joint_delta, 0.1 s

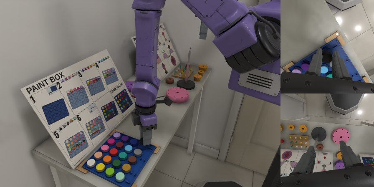R joints 137 43 63 122 -29 -96 67, 384 -126 1089, 0 0 -100, -50 87 0, 60. L joints 139 18 -19 135 -2 -1 37, 303 358 825, 0 -1 -100, -87 50 -1, 27. Torso joints 765. Base. Camera -70 778 1335, 60 -63 -50, -73 -69 0

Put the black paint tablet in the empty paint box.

R500501500501500500500500 L472509503489493521491495 B500500500
